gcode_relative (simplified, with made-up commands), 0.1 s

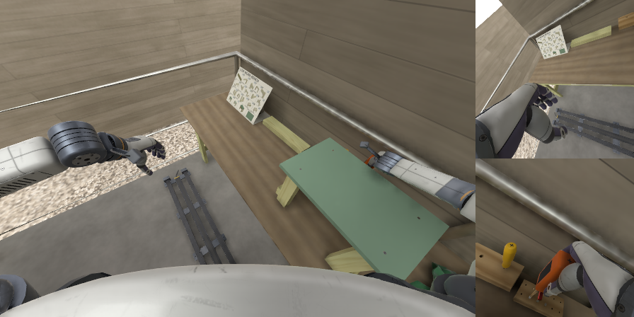R 574 -630 218, 24 -6 -97, 55 -82 18, 37, tips 9 11 127, 20 63 127, -3 64 134, -10 41 57, -22 41 52. L 440 273 416, 0 0 -100, -96 27 0, 54, tips 15 -13 125, 21 -81 126, 4 -82 125, -13 -81 122, -27 -84 109. Base. Head 0 52. Camera 126 -1 843, 62 0 -79, 0 -100 0

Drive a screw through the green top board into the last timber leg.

T1 G91 G1 X0.4 Y1.1 Z-2.7 A0.0 B0.0 C0.0 S22.5
T2 G91 G1 X0.0 Y0.0 Z0.0 A0.0 B0.0 C0.0 S53.6
